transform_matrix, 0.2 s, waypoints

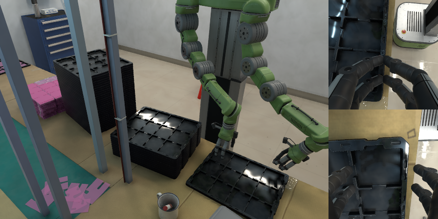R 372 261 52, 0 0 -100, -100 0 0, 99, tips 18 -58 147, 18 58 147, -18 58 147, -18 -58 147. L 317 520 60, 4 -51 -86, -100 -7 0, 0, tips 18 6 147, 18 -6 147, -18 -7 146, -18 6 146. Camera 1340 605 909, -67 -52 -53, -61 79 -1
right matrix: -0.001 -1.000 0.003 0.372 -1.000 0.001 -0.005 0.261 0.005 -0.003 -1.000 0.052; gripper: 0.099; thumb: 0.018 -0.058 0.147; index: 0.018 0.058 0.147; middle: -0.018 0.058 0.147; ring: -0.018 -0.058 0.147
left matrix: 0.061 -0.997 0.036 0.317 -0.856 -0.071 -0.512 0.520 0.513 0.001 -0.858 0.060; gripper: 0.000; thumb: 0.018 0.006 0.147; index: 0.018 -0.006 0.147; middle: -0.018 -0.007 0.146; ring: -0.018 0.006 0.146

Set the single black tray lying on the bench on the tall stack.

right matrix: 0.007 -1.000 0.002 0.375 -1.000 -0.007 -0.006 0.260 0.006 -0.002 -1.000 0.051; gripper: 0.117; thumb: 0.018 -0.069 0.147; index: 0.018 0.069 0.147; middle: -0.018 0.069 0.147; ring: -0.018 -0.069 0.147
left matrix: 0.069 -0.997 0.039 0.318 -0.855 -0.080 -0.513 0.518 0.514 0.002 -0.858 0.060; gripper: 0.002; thumb: 0.018 0.013 0.146; index: 0.018 -0.012 0.146; middle: -0.018 -0.014 0.146; ring: -0.018 0.013 0.146
